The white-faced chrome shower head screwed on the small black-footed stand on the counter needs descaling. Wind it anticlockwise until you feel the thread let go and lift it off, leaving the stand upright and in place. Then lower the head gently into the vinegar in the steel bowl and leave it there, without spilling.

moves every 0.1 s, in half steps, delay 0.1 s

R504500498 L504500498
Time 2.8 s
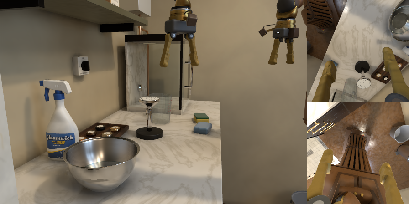C512 R626511477501600500587499549100e693432502 L521511427500600501412501452100e587415412

L498500506500508500500
L493504522500520500500
L480512555500546500500
L466520592500576500500
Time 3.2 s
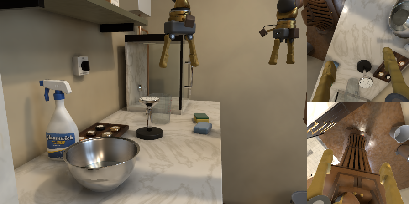C512 R626511477500600500587500549100e693432502 L520511430501600501409501458100e586416412

L455530616500598502500
L452538628502610502500
L454540628502612502500e409592566
L456540624502614500500
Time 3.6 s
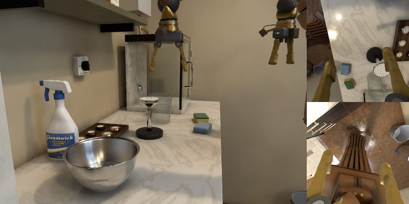C512 R626511477500600500587500549100e693432502 L512517450501600500401501514100e576422416

L455540622502614500500
L451544620502614500500
L453548614504610502500
L459554604504602502500
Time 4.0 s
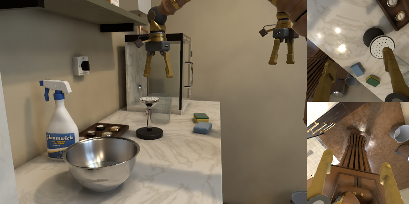C512 R626511477500600500587500549100e693433502 L503524472502600499432502573100e563437424

L472564583502594500500
L489576557500584498500
L499580530500572498500
L506566510502554498500
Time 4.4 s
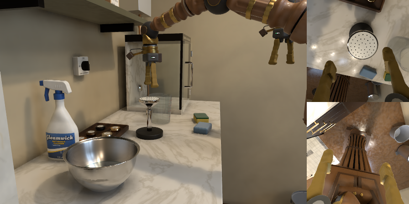C512 R626511477500600500587500549100e693433502 L498535487502600498480503598100e555457435

L508544498502534500500
L510522492502518500500
hold
hold
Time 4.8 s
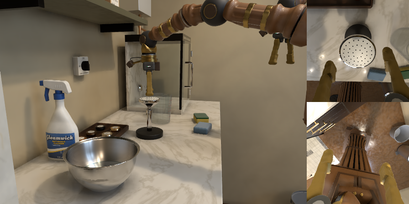C512 R626511477500600500587500549100e693433502 L496542489502600499501501600100e553466437

hold
hold
hold
hold
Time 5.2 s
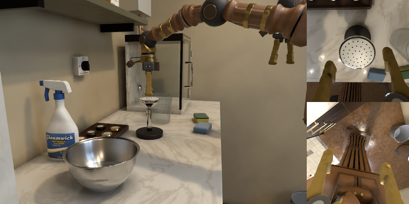C512 R626511477500600500587500549100e693433502 L496542489502600499501501600100e553466437

hold
L523506481
L523504481498500498500
hold
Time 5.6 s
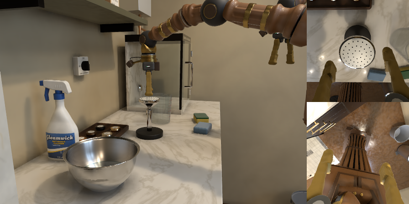C512 R626511477501600500587500549100e693433502 L496542489501600500501500600100e553466437

hold
hold
hold
L519516483
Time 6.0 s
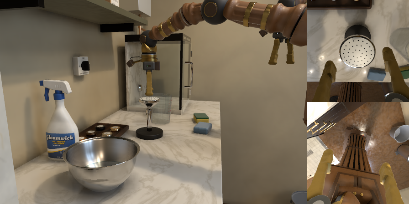C512 R626511477501600500587500549100e693433502 L496541489501600500501500600100e553464437

L517526481
L517540481
L517548481
L517552483
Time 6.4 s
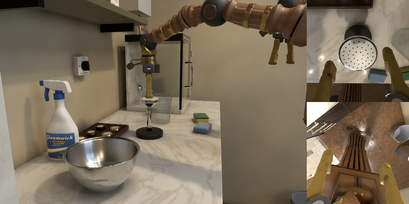C512 R626511477500600500587500549100e693433502 L496545489502600499501501600100e553466437

L517548483
L517538483
L517526483
hold
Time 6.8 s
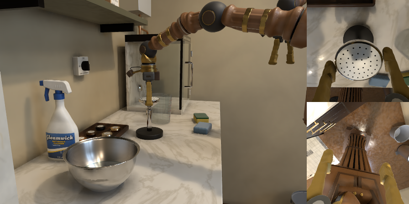C512 R626511477500600500587500549100e693433502 L496552488502600499501501600100e552470438

hold
hold
L519506485
L519508487498500498480
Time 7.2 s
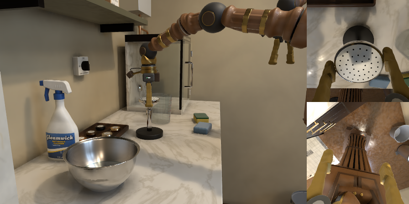C512 R626511477500600500587500549100e693433502 L496553488501600500501500600100e552471438

hold
hold
hold
hold
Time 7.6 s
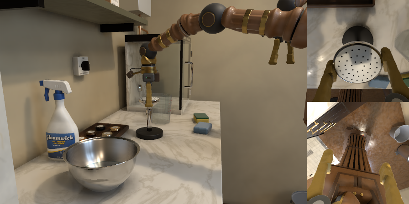C512 R626511477500600500587500549100e693433502 L496553489501600500501500600094e552472438

L519512483
L519516483496498498500
L519516483496488498500
L519516483496470498500
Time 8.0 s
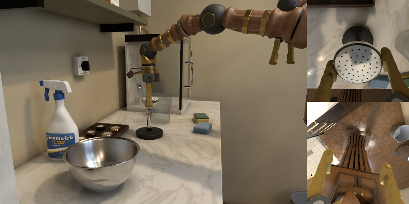C512 R626511476500600500587500549100e693433502 L496553489501600500500500600094e552472438

L519516483496438498500
L519516483496406498500
L521516481496380498500
L521516479494364498500
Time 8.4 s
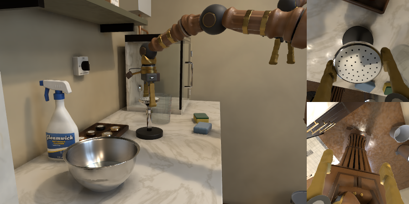C512 R626511476500600500587500549100e693433502 L496553489501600500463500593094e552472439

L521516479494358498500
L521516479494356498500
L521516479494356498500
L521516479494354496500
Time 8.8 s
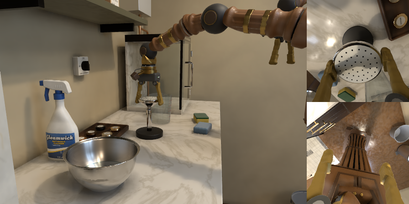C512 R626511476500600500587500549100e693433502 L496553489501600501406500535094e553472440

L521516479494354496500
L521516479494354496500
L521516479494354496500
L521516477494354496500
